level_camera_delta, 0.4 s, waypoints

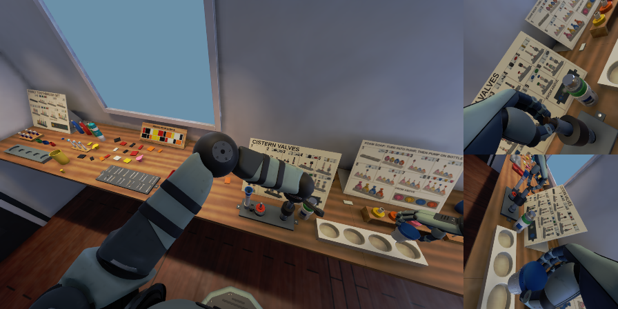R 589 539 191, 0 100 -1, -56 0 83, 46, tips 12 11 104, 18 69 105, 3 70 105, -11 64 103. L 245 561 324, 0 100 0, -52 0 -85, 7, tips 13 -30 104, 20 -50 105, 6 -48 105, -8 -34 49. Base. Head 16 44. Camera 751, 0 70 72, 100 0 0

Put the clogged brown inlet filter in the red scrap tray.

R500500500500500500485t501522496i499488499m501492498r500499500 L499480500500500500493t501495499i499504499m499503499r500499499 B500500500
